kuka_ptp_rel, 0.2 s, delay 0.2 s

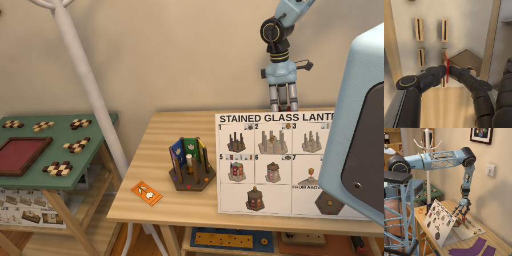R joints 52 81 31 83 117 -43 61, 625 -387 139, -16 -2 -99, -65 75 9, 0, tips 0 -13 175, 30 115 165, 0 8 177, -30 119 162. Torso joints 886. Camera 143 308 680, 69 -42 -60, -59 -79 -13

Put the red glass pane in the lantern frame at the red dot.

PTP_REL {A1 -1.23, A2 -2.48, A3 1.67, A4 1.71, A5 1.44, A6 -1.83, A7 0.93}
SET_index({index_x 0.0, index_y -1.5, index_z 0.8})
SET_ring({ring_x 0.0, ring_y -4.6, ring_z 2.4})
